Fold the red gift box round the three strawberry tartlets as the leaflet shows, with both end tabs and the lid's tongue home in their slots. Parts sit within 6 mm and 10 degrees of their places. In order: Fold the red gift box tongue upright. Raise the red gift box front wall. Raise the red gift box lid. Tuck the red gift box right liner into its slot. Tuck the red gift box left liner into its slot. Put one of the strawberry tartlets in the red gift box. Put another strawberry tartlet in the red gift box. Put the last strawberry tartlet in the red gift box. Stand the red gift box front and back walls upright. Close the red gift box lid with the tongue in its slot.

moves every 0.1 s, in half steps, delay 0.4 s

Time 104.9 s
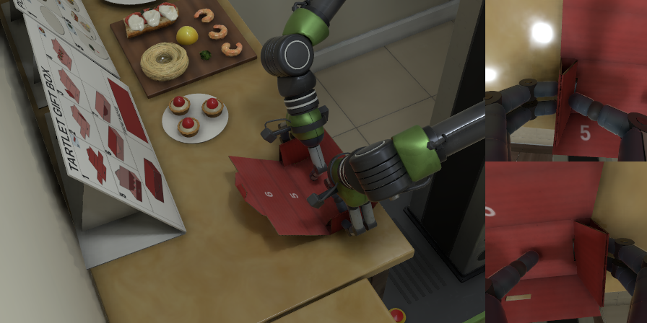C552 R510746444498600503455497589065t500459641i512541643m488541643e553654519 L528745409500600500454500589009t500511628i512485631m488485630e610653417

hold
L500498498
L502486496i500501500m500501500
Rt500491502 L502472494
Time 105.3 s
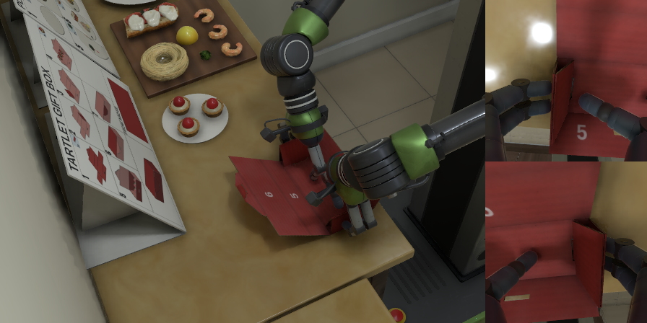C552 R510746444498600502455497589066t500458641i512541643m488541643e553654519 L528745410500600500455500589028t500523629i512477631m488477631e610653417

L502472496
hold
hold
Rt500491501
L500500498
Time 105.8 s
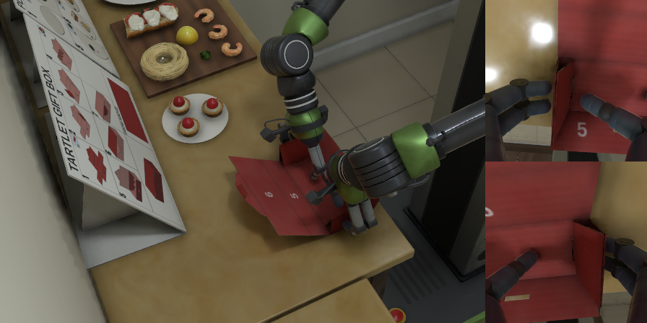C552 R510746444498600502455497589066t500458641i512541643m488541643e553654519 L528743410500600500455500589030t500524629i512477631m488477631e611653417

hold
R502510502504500500500 L502488496
R496502502500498498500 L504466494502500502500
R486496505498498498500 L506446492502500506500
R471496516 L507432490503500512500
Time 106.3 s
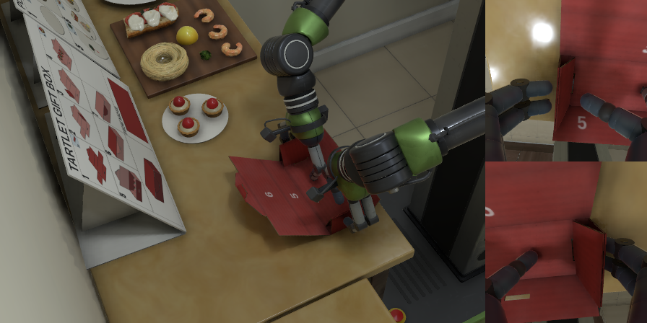C552 R510746444498600502455497589066t500458642i512541643m488541643e553654519 L528741410500600500455500589029t500524629i512477631m488477631e612653418

R460494528t500499500 L507434486509492517500
R452496535t500506499 L507450482521472521500
R456496538t500508499 L505466480533452522500
R466498536 L503476478541440522500
